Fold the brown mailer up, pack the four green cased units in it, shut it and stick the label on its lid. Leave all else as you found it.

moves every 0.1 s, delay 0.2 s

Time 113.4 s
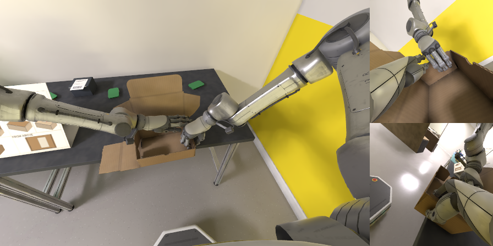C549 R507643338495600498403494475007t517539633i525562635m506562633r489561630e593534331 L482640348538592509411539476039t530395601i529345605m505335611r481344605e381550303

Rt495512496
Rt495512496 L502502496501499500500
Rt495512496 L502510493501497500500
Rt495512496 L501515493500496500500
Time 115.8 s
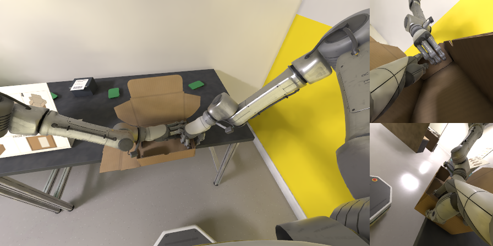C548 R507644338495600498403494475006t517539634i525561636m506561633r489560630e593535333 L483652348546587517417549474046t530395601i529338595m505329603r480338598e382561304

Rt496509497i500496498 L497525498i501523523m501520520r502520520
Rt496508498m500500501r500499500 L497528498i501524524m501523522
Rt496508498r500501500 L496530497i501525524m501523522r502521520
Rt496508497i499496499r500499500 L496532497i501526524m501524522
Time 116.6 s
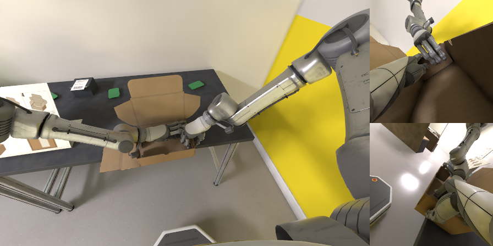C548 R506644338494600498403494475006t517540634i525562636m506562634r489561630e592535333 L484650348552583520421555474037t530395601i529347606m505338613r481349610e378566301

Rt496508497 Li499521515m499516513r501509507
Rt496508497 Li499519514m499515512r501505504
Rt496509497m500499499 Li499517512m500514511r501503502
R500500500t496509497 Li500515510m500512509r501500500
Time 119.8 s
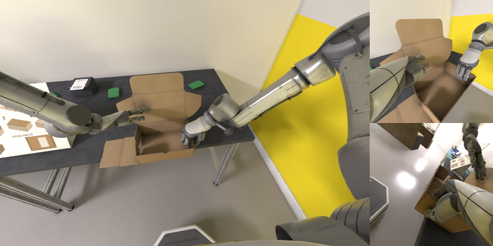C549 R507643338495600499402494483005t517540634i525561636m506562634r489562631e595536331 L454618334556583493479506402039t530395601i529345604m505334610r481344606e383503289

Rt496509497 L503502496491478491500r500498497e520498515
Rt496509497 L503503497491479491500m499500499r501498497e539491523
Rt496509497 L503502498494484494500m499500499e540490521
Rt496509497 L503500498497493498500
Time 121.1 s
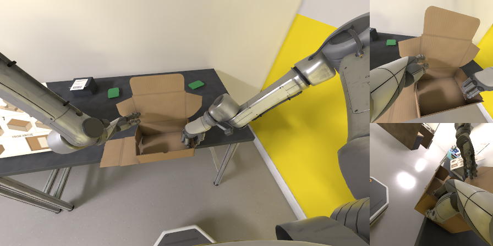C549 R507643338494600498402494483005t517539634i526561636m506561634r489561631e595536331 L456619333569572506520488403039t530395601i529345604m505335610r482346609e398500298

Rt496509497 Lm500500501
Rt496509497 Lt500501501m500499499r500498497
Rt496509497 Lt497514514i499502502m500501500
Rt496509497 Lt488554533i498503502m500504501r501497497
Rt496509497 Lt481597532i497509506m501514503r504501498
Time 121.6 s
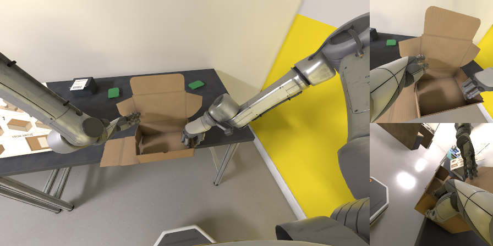C549 R507643338494600498402494483005t517540634i526561636m506561634r489561631e595536331 L456619333569572506520488403039t530395601i529345604m505335611r481347609e398500298

Rt496509497 Lt480620505i497510505m501519501r506509500
Rt496509497 Lt487589488m501517499r506510500
Rt496509497 Lt493551480i499504501m501507497r504504498
Rt496509497 Lt498523485r501500497
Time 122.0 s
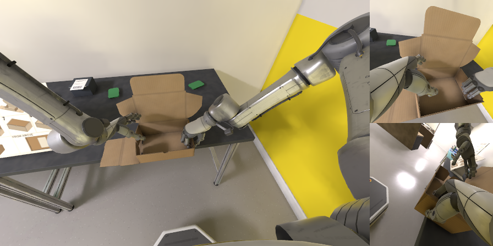C549 R507643338494600498402494483005t517540634i526561636m506561634r489561631e595536331 L456619333569572506520488403104t513485637i526354610m506350615r485350610e398500298

Rt496509497 Lt499514489r500501499
Rt496509497 Lt499507494r500502500
Rt496509497i498493498
Rt496509497 L500503499
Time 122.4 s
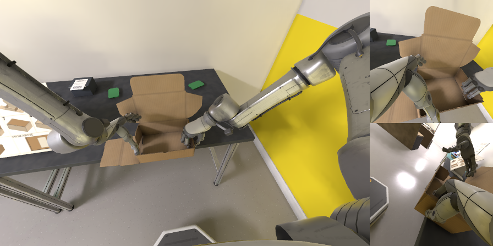C549 R507643338494600498402494483005t517540634i526561636m506561634r489561631e595536331 L456619333569572506520488403104t506536617i525358612m507357612r488356608e398500298

Rt496509497 L499514498500499500500
Rt496509497 L498524496500498500500
Rt496509497 L497525496
Rt496509497 L498520497500499500500
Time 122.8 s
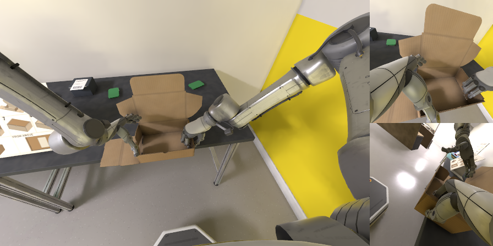C549 R507643338494600499402494483005t517539634i525561636m506561634r489561631e595536331 L456622333569572506521488403104t506539614i525358612m507357612r489357608e398503300

Rt496509497 L499515497
Rt496510497 L500512496499500500500
Rt496510497 L500509496
Rt496510497 L501507496499500499500m498501501
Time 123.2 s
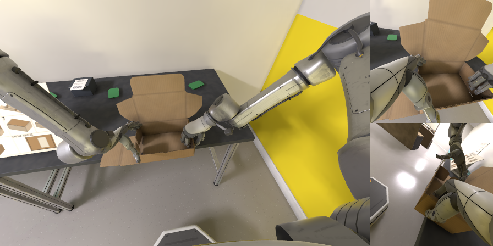C549 R507643338494600498402494483005t517539634i525560636m506561634r489561631e595536331 L455631332569572507522488403104t506539614i525358612m507357612r489357608e397513305

Rt496510497 L502506495498499499500
Rt496509497r500500501 L502505495
Rt496510497m500499500 L502505494497500499500m495503502
Rt496510497r500499500 L502506494m494504503
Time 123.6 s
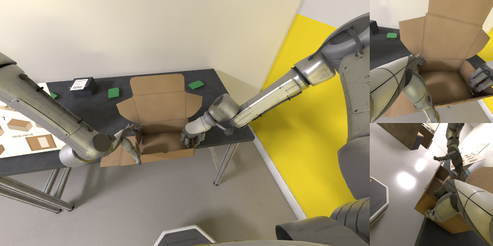C549 R507643338494600498402494483005t517539634i525560636m506561634r489561631e595536331 L455633331569572507523488403104t506539614i525358611m511355610r488356607e397515306

Rt496509497r500498499 L501506495497500499500r500502502
Rt496509497 L501507496498500499500r500503502
Rt496510497 L501508497498500499500m492504504
Rt496510497 L501508497m491504504r501503502
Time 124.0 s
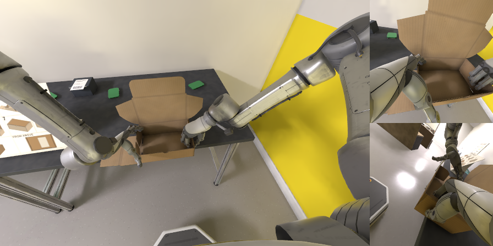C549 R507643338494600499402494483005t517539634i525560636m506561635r489561631e595536331 L456635330569572508523489403104t506539614i525358612m512356610r488355607e397517307

Rt496510497 L500507497m490505504
Rt496510497r500499500 L500506498496500498500m489505504r501503503
Rt496509497 Lm488505504
Rt496510497 Lm488504504
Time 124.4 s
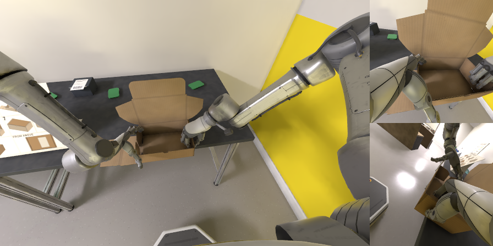C549 R506643339494600499402494483005t517540634i525561636m506561635r489561631e595536331 L456636330568573510523492403104t506539614i526358612m513356611r488356607e398519308

Rt496510497 Lm487504504
Rt496510497 Lt500493507
Rt496510496i499493497 Lt501484512m487504504r502503502
Rt496509496 Lt503476516
Rt496509497
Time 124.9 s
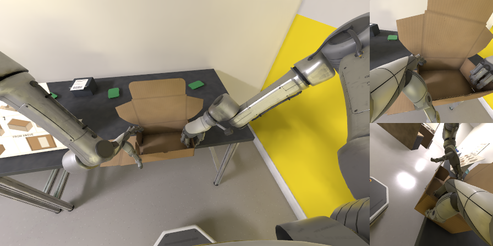C549 R506643339494600499402494483005t517540634i525561636m506561635r489561632e595536332 L456636330567573510523493403104t506538616i526358612m512357612r488357608e398519308

Rt496509497 Lt503474509
Rt496509498 Lt505464507
Rt496510497 Lt504470505
Rt496510497 Lt502484503
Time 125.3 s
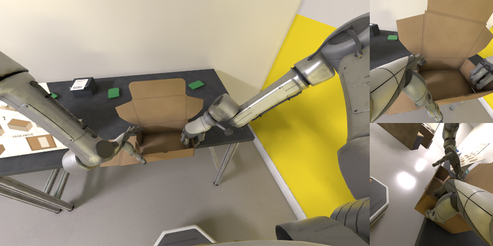C549 R506643339494600499402494483005t517539634i525560636m506561635r489561632e595536332 L456636330567573511523493403104t509508633i526358612m512358612r488357608e398519308

Rt496510497 Lt501494501
Rt496510497
Rt496510497
Rt496510497
Rt496509497
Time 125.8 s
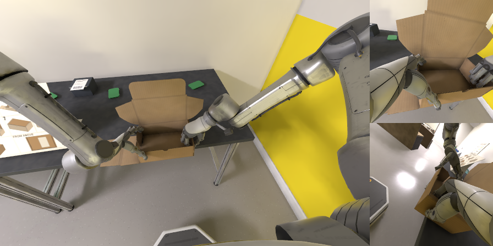C549 R506643339494600499402494483004t517540634i525560636m506561634r489561632e595536332 L456636330567573510522493403104t511495636i525358612m512357612r488357608e398519308

Rt496509497
Rt496510497
Rt496510497
Rt496510497
Rt496510497
Rt495512496i498492497m500498499
Rt497519493i498488496m500496498r500498499
Rt497522491i498486495m500495498r500497499
Rt497522491
Rt497522491
Rt496522491
Rt496522491
Rt496522491
Rt496521491i496486494
Rt496521491
Rt496521491 Lt501496501m492502502r501502501
Rt496522492
Rt495522492
Rt495522492 Lm492503503
Rt495522491 Lt501497500
Rt495522491
Rt495522491 L501503499
Rt494522491 L501495499
Rt494522491 L502487500e504482495
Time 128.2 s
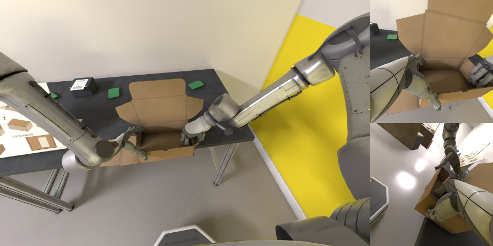C549 R506643339494600499402494483004t517540634i525560636m506561634r489560632e595536332 L456636330568573510522492403104t511496635i526358612m512357612r488356608e398519308

Rt494522491 L502481500e505477493
Rt494522491 L502478499499502500500m499499499r501501501e502476490
Rt494521491 L500480500501505502500m501499499e499479489
Rt493521491 L499483501503509503500e499481490
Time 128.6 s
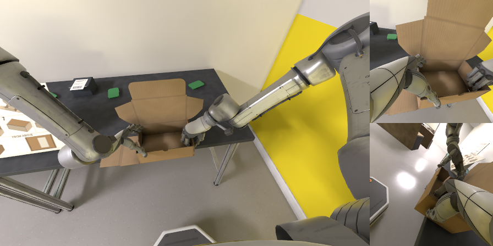C549 R507643338494600498402494483004t517540634i525560636m506561634r489560632e595536331 L457630329569572507522488403104t511492636i525358611m505360615r488358609e399513306

Rt493521491 L498487502505513505500e498485491
Rt493522491 L498490502506517506500r501500500
Rt493522492 L498492503508520507500
Rt493522492 L496493503509521508500e488495489
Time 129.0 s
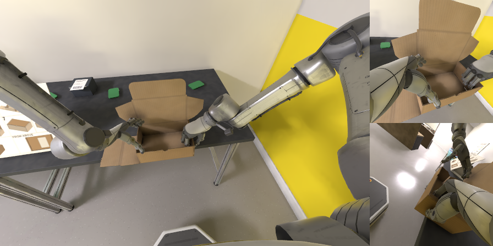C549 R507644338494600498402494483004t517540634i525560636m506561634r489560632e595536331 L456624330564577500504496400104t511491636i525358611m506359614r487358609e398504300

Rt493522491 L496494503509521509500e485497489
Rt493522491 L497494503509521509500e481500487
Rt493522491 L497494503509522508500e476504486
Rt493522491r500498500 L497494503508522508500e473507484
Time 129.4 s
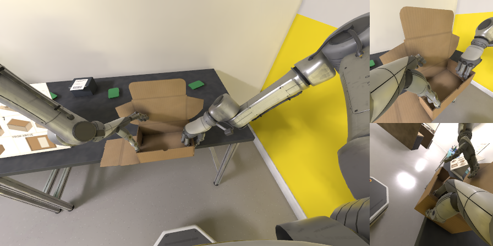C549 R507644338494600499402494483004t517540634i525560636m506561634r489560632e595536331 L455622331554584492477506403104t511491636i525358611m506359614r488358609e395502297

Rt493522491 L497494502508521508500e472510484
Rt493522491 L497494502509521508500e476510486
Rt493522491r500497499 L497494502509521508500e480510489
Rt493522491 L498494502509521508500e480513490
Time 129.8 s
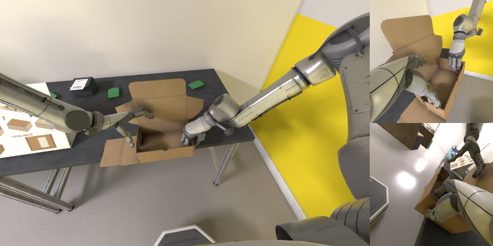C549 R507643338494600499402494483004t517540634i525560636m506561634r489560632e595536331 L453620333539591488446513417104t511491636i525358611m506359614r488358609e385503290

Rt493522491 L498494501509521508500e475518488
Rt493522491 L498494501509521508500e470529487
Rt493522491 L498494501509521508500e466539486
Rt493522491 L497494501509521508500e470540488
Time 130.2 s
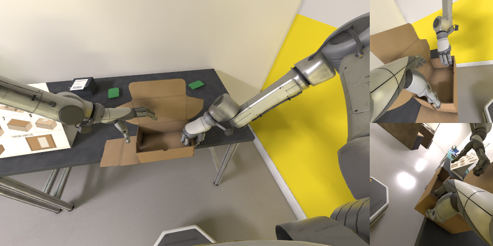C549 R507643338494600499402494483004t517540634i525560636m506561634r489560632e595536331 L451618334524597491421514440104t511491636i525358611m506359614r488358609e377507285

Rt493522491 L497495501509521508500
Rt493522491 L498495500508520507500
Rt493522491 L500497499505513505500
Rt493522491 L501498499
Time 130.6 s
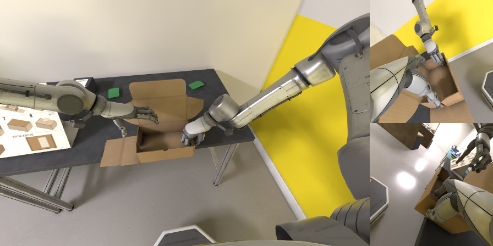C549 R507644338495600499402494483004t517540634i525560636m506560634r489560632e595536331 L449616336510600498405509469104t511491636i525358611m506359614r488358609e366520281

Rt493522491 L502499499500500500500
Rt493521491
Rt493521491
Rt493522491 Lt502490501i501498499m500499501
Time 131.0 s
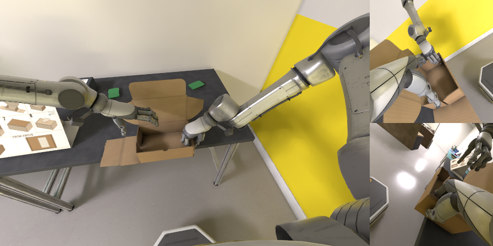C549 R507644338494600499402494483004t517540634i525560636m506561634r489560632e595536331 L449616336507600501403506477104t511491636i525358611m506359614r488358609e365522281

Rt493522492 Lt506463499i502493497m500494502r499497500
Rt493522492 Lt514426483i503492497m499483500r497493500
Rt493522492 Lt515423472i503493497m499475491r494488497
Rt493522491 Lt512445471m499482492r494490497
Rt493522491 Lt506473479i501498498m499495498r496496499
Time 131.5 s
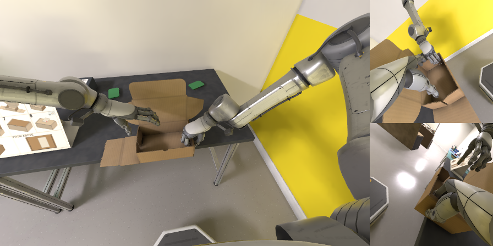C549 R507644338494600499402494483004t517540634i525560636m506560634r489560632e595536331 L449616336507600500403507476089t517456636i527351609m506350615r487354609e365522281

Rt493522491 Lt503488488i500497497r498499500
Rt493521491 Lt502493493r499499499
Rt493521491 L503501500
Rt493521491 L514511507501500496500
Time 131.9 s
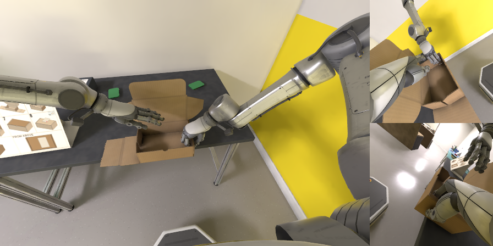C549 R507644338494600499402494483004t517540634i525560636m506561634r489560632e595536331 L449616336507600500403507476043t529399605i529347606m505334609r481345606e365522281

Rt493522492 L521517510501500495500
Rt493522492 L514512506501500497500
Rt493522492 L505504501
Rt493522491
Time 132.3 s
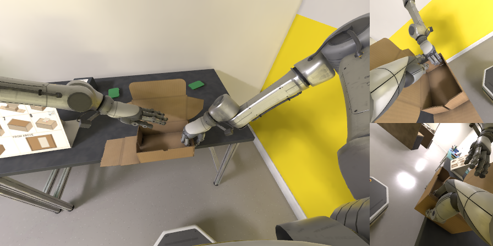C549 R507644338495600499402494483004t517540634i525560636m506560634r489560632e595536331 L454620338511599501403511477039t530395601i529345604m505335610r481344605e368526285

Rt493522491
Rt493522491
Rt493522491 L505503501501500498500
R500499499t493522491 L519512508503500491500
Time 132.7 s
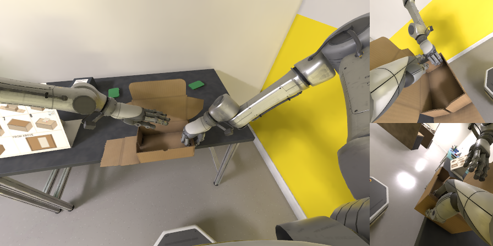C549 R507644338495600499402494483004t517540634i525560636m506560634r489560632e595536331 L455621339511599502403511477039t530395601i529345604m505335610r481344605e368527286

Rt493522491 L532521513504500486500
Rt493522491 L535525515504500486500
Rt493522491 L532524514503500489500
Rt493522491 L529522511503499492500
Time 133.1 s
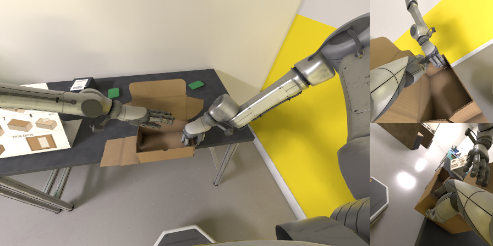C549 R507644338495600499402494483004t517540634i525560636m506560634r489560632e595536331 L462626342522597505405522477039t530395601i529345604m505335610r481344605e369536290

Rt493522491 L527521508503499493500e513532514
Rt493522491 L526521505502500494500e516532514
Rt493522491 L523519503502500496500e513530510
Rt493522491 L514511501e507518505
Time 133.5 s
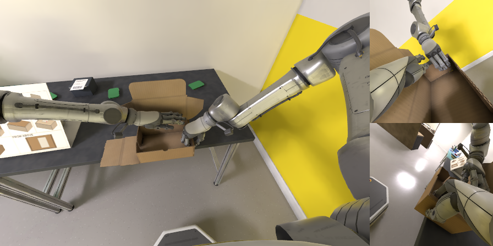C549 R507644338495600499402494483004t517540634i525560636m506560634r489560632e595536331 L475635348534594508409535478039t530395601i529345604m505335610r481344605e373552296

Rt493522491 L504503499501500499500e502509501
Rt493522491 Le499504499
Rt493522491
Rt493522491
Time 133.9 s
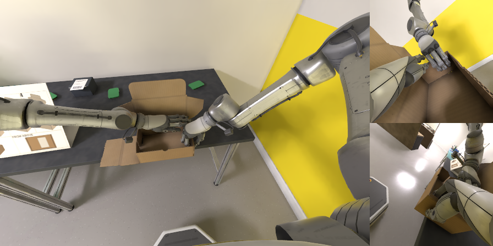C549 R507643338494600499402494483004t517540634i525560636m506560634r489560632e595536331 L481641349538592509410539479039t530395601i529345604m505335610r481344605e377559299

Rt493519492i498488495 L501501499
Rt494517494i498489496m500497499 L501509499
Rt494515495i498490497 L501516499
Rt495514495i498491497m500498499r500498499 L501516499
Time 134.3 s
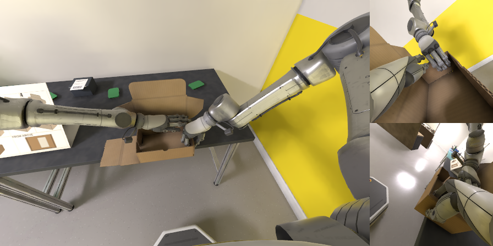C549 R507643338494600499402494483004t517540634i525560636m506560634r489560632e595536331 L481641349538592509410539479039t530395601i529345604m505335610r481344605e377559299

Rt495513496 L501515499
Rt495513496 L501514498
Rt495513496i499492497 L500515498m500501501
Rt496513495m500499499 L500517498i501502503m500502503r501501502
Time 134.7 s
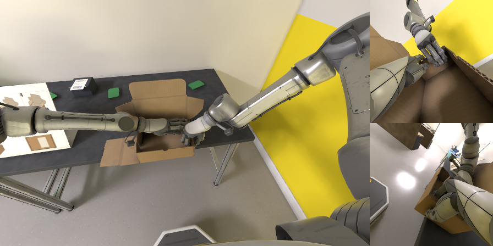C549 R507643338494600499402494483005t517539634i525560636m507560634r489560632e595536331 L482647350538592509411539479040t530395601i529344603m505334609r481343605e378566299

Rt496513495r500499500 L500520498i501503504m500505506
Rt496513496 L501521498m500508510r501504505
Rt496513496i499493497m500499500 L501522498i501507509
Rt496513496r500498499 L500521498i501509512m501512517r501506507
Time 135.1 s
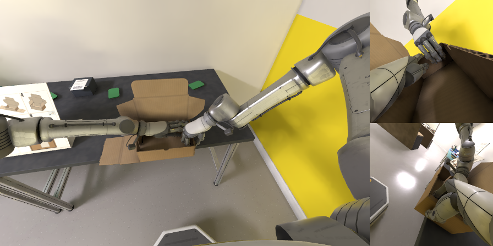C549 R507644339495600499402494483005t517538634i525559636m507560634r489559632e595536331 L482651350541590511412543479047t530395601i529338595m504326599r480341602e376575296

Rt496513496 L500519498i502511515m501515520
Rt496513496 L501517498i502512516m501518523
Rt496513496 Li502513517m501515520r501508509
Rt496513496r500499500 L502515499i502515519m501523528r500500499
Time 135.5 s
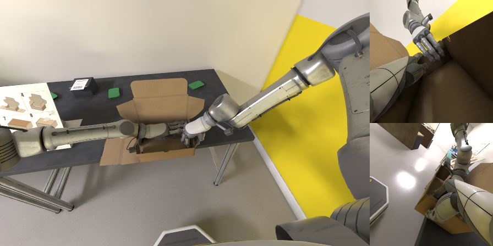C549 R507644339495600499402495483005t517538634i526559636m507560634r489559632e595536332 L482654350544589513414546479049t530395601i529336592m504323594r481339600e376583293

Rt496513496 Li502516520m501524529r500498498
Rt496513496 Li502518521m501526531
Rt496513496r500498499 Li502519522
Rt497508498i499495499m500499500 Li502520522m501529532
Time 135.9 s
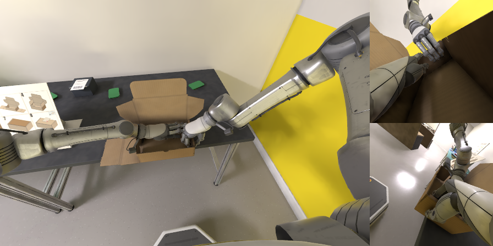C549 R507644339495600499402495483005t517538634i526560636m507560634r489560632e595536332 L482654350545588512414547479049t530395601i529337593m505323594r481345606e376584292

Rt499502500i500499500m500499500r500499500 L502518499i502520522m501531533
Rt500499500i500500499m500500499r500501500 L503518501i503521523m502534536
Ri500500499m500501499 L503518502i504523524m503536537
Rt500499500i500501500r500502500 Li504523525m503538538
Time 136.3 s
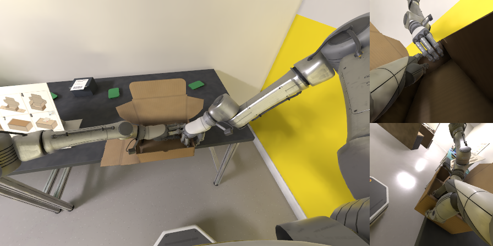C549 R507644339495600499402494483006t516538635i526560636m507561635r489560632e595536332 L482655350546588512415547479049t530395601i527338595m503323593r481344606e375586291

Ri500501500m500502500 L503518501i504525526m503539539
Rt499496500i500504500m500504501r500504500 Li505525526m504540539
Rt499494500i499509500m500508501r500509499 Li505527528
Rr500509499 L503514503i506528528
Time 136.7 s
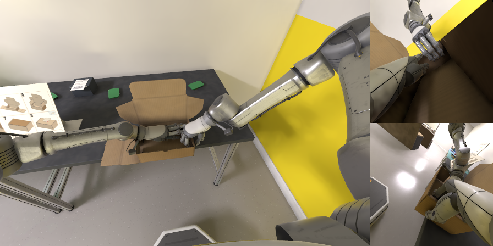C548 R506643339494600499402494483010t516536635i526562636m507562634r489562632e595536332 L482655350546588512415548478049t530395601i527337594m503322592r481344606e375587291

L503509504i506529529m505537540
Rt500499499m500502500 L503502504i507530530m505541542
L503491505i507531530m505538540e514448533
L503483504m505539538e514440534
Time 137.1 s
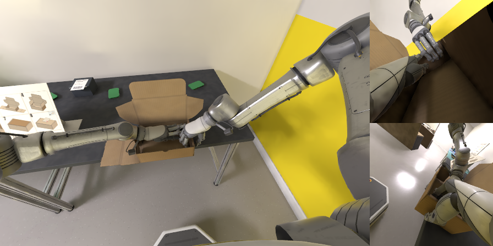C548 R506644339494600499402494483023t515531635i525570636m507570635r489571631e595536332 L481655349546588511415547477050t530395601i527337594m503322591r481344606e375586291

L503481501i504526521e514440531
L501481498m500526520e512443525
L500476498i502513507m500520514e509446519
L499476498i503506502m499515509e507458513
